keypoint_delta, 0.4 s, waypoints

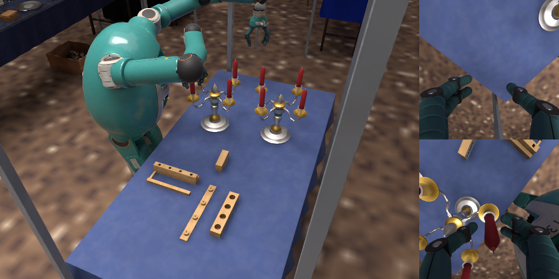R -86 841 1335, -4 100 0, -97 -4 -24, 39, tips 0 -29 145, 12 27 147, -12 28 147. L 231 835 1706, 0 100 0, -97 0 -26, 60, tips 0 39 145, 12 -38 147, -12 -38 147. Base. Camera 1883, -1 66 75, 100 2 0

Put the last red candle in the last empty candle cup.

R510490459510500505490500499t500491500i500509500m500508500 L500499501496500498505500500t500500500i500500500m500500500 B500500500
